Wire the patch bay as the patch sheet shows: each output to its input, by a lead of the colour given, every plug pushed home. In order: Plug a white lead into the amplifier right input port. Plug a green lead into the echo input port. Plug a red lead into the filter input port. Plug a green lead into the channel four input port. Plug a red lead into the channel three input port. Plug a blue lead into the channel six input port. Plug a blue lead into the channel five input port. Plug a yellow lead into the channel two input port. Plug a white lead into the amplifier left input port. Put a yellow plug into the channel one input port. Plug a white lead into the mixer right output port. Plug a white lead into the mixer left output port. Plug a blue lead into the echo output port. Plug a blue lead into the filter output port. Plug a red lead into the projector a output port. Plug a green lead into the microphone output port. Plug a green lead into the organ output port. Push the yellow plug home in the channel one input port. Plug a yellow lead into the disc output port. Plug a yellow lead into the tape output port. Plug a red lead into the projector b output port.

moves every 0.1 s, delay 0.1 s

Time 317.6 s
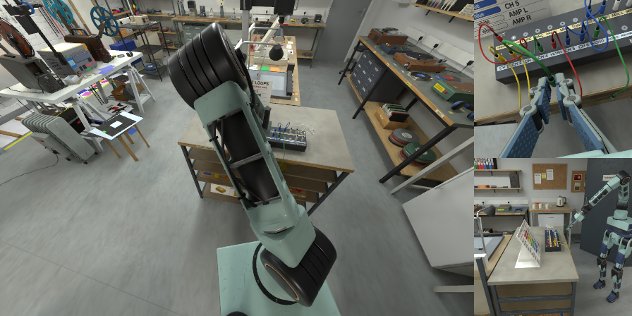C550 R531634417513577563598499481010e497518316

R512478525e519496505
R518478536e497511514
R521483543e488524524
R523486550501500500500
R525492550
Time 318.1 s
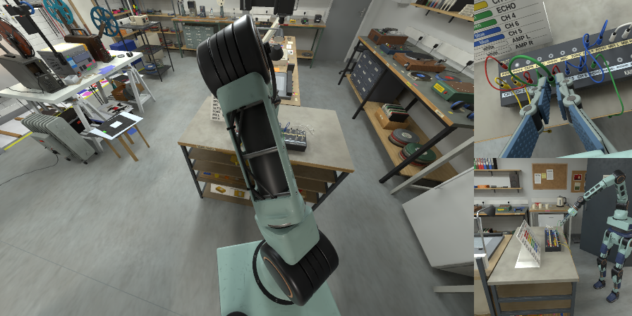C550 R540624435513577562598499481010e499525325

R524498547
R519505541
R515512534
R511521524
R507531515
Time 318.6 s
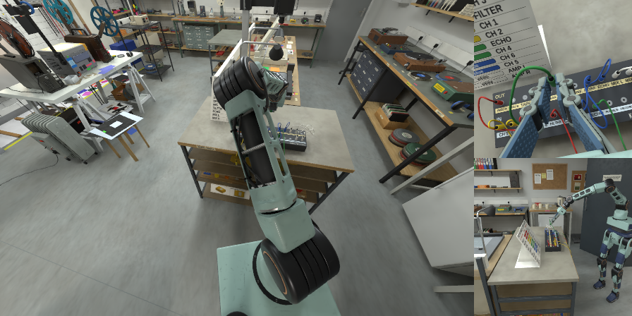C550 R550626457513577562598499481010e504542341

R503537508
R501537503
R500536501
R500534499
R499532499e509511507
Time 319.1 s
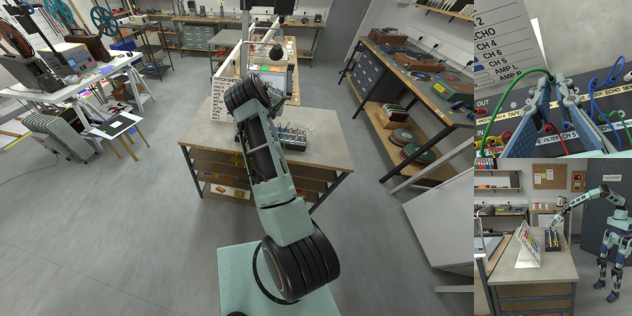C550 R552645460513576563598499481010e508551347

R500530498e509511507
R500522498e506508505
R500511499e503504503
Re501501501
hold
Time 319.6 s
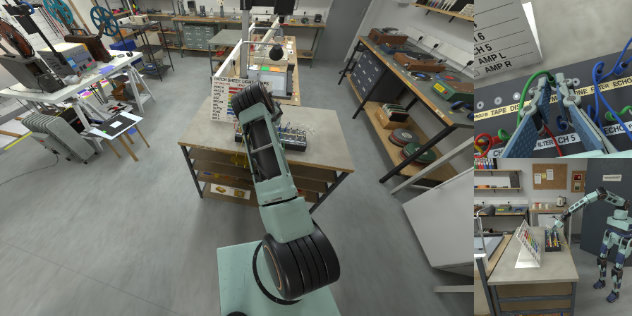C550 R552657459512576563598500481010e510555349

R499500500499500500500
hold
hold
hold
R501502499501500500500
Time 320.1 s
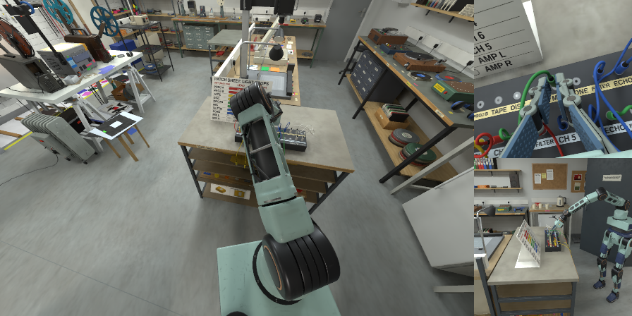C550 R551657459512577563598499481010e510555349

R501505499501500499500
R500507500
R499506501
R500505500
R501503500
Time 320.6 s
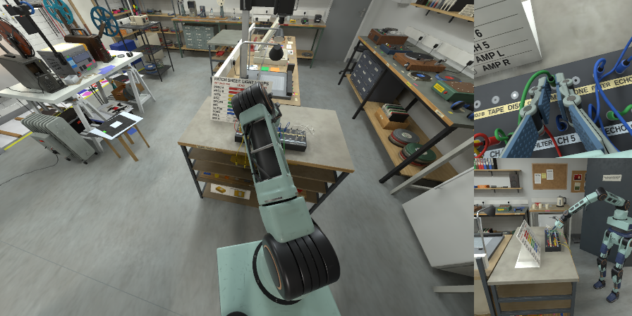C550 R551659459513576564598499481010e511556349

hold
R501502500500500500500
hold
hold
R500506500
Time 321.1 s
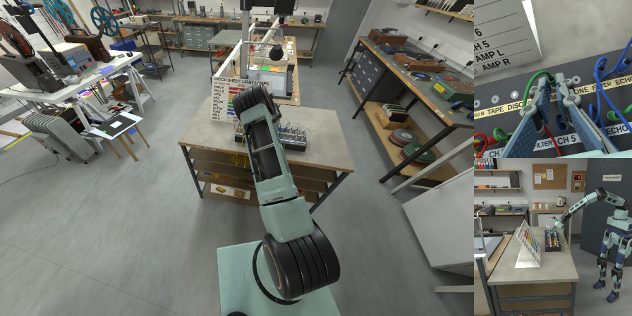C550 R551659460513576564598499482010e511555350

R499511500
R499515499
R500516499
R500515499
hold
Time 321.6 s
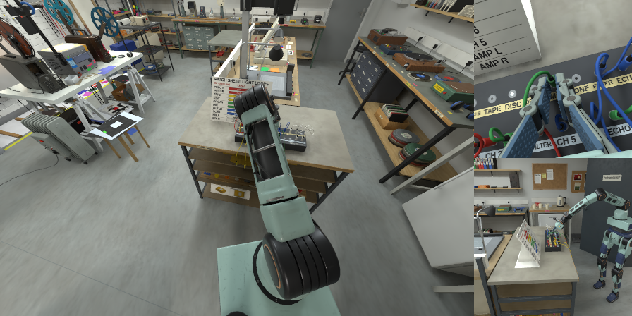C549 R551662460513575565598499481010e513557351

hold
R499506499
R499502499
R499501499
R500501499499500500515
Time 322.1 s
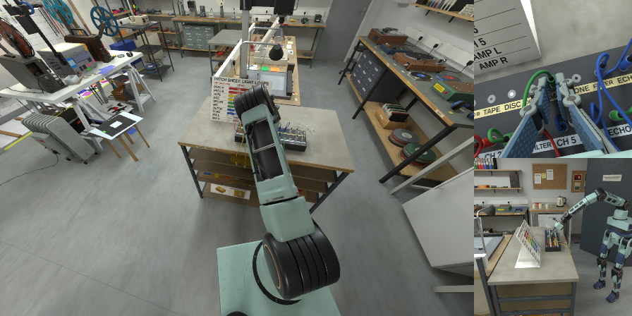C550 R551661459513576564598499481010e512556350

R500501499499500500511
hold
hold
R500498499
R498490494
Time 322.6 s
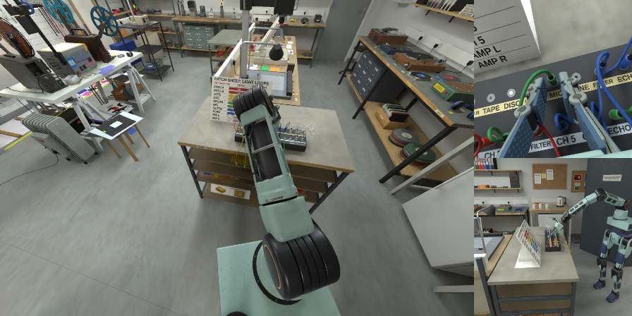C550 R551662459513576563598499481021e511557350

R497481487e502474490
R495473478e502464484
R495468471e498458478
R492464465e494456473
R492461462e493455468
